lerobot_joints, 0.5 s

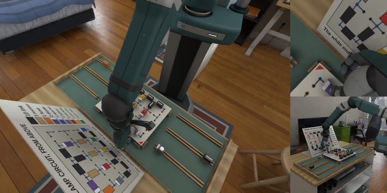R joints 5 64 72 44 7, 622 -31 67, -59 13 -80, 78 -17 -61, 19, tips 16 40 124, 22 72 99, 5 75 104. Torso joints 716. Base. Camera 785 68 599, -53 -20 -83, -43 90 5
{"j1.pos": 5.1, "j2.pos": 64.4, "j3.pos": 71.7, "j4.pos": 44.2, "j5.pos": 7.5, "grip.pos": 20, "thumb_x.pos": 15.5, "thumb_y.pos": 39.6, "thumb_z.pos": 123.6, "index_x.pos": 22.4, "index_y.pos": 71.9, "index_z.pos": 99.0, "middle_x.pos": 5.1, "middle_y.pos": 75.0, "middle_z.pos": 104.5, "t1.pos": 716.0, "forward.pos": 0.0, "left.pos": 0.0, "turn_left.pos": 0.0}

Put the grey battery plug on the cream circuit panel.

{"j1.pos": 3.0, "j2.pos": 60.3, "j3.pos": 74.7, "j4.pos": 45.2, "j5.pos": 9.6, "grip.pos": 18, "thumb_x.pos": 15.3, "thumb_y.pos": 41.1, "thumb_z.pos": 122.6, "index_x.pos": 22.4, "index_y.pos": 71.6, "index_z.pos": 98.9, "middle_x.pos": 5.1, "middle_y.pos": 74.7, "middle_z.pos": 104.5, "t1.pos": 716.2, "forward.pos": 0.0, "left.pos": 0.0, "turn_left.pos": 0.0}
